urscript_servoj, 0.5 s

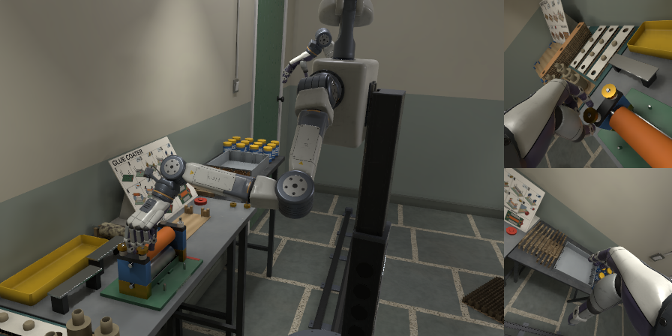R joints 2 70 52 131 87 -112 26, 340 -423 515, 0 0 -100, 100 0 0, 96, tips 15 -12 123, 21 106 124, 4 106 125, -13 107 122, -28 104 102. L joints -13 48 19 98 16 -82 67, 399 627 161, 0 0 -100, -30 -95 0, 16, tips 7 -26 125, 22 -69 126, 6 -45 69, -10 -42 62, -22 -41 56. Torso joints 901. Base. Camera -241 1412 701, 37 -88 -30, -91 -40 4
servoj([0.0343, 1.2203, 0.9020, 2.2794, 1.5139, -1.9511, 0.4531]) # right
rq_move(0) # right
set_thumb([0.015, -0.012, 0.123]) # right
set_index([0.021, 0.106, 0.124]) # right
set_middle([0.004, 0.106, 0.125]) # right
set_ring([-0.013, 0.107, 0.122]) # right
set_little([-0.028, 0.104, 0.102]) # right
servoj([-0.2284, 0.8340, 0.3356, 1.7191, 0.2721, -1.4236, 1.1645]) # left
rq_move(213) # left
set_thumb([0.007, -0.026, 0.125]) # left
set_index([0.022, -0.069, 0.126]) # left
set_middle([0.006, -0.045, 0.069]) # left
set_ring([-0.010, -0.042, 0.062]) # left
set_little([-0.022, -0.041, 0.056]) # left
set_torso([0.901])
set_base([0.000, 0.000, 0.0000])

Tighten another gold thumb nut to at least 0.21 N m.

rq_move(255) # left
set_thumb([0.014, -0.042, 0.120]) # left
set_index([0.017, -0.053, 0.122]) # left
set_base([0.000, 0.000, -0.0003])
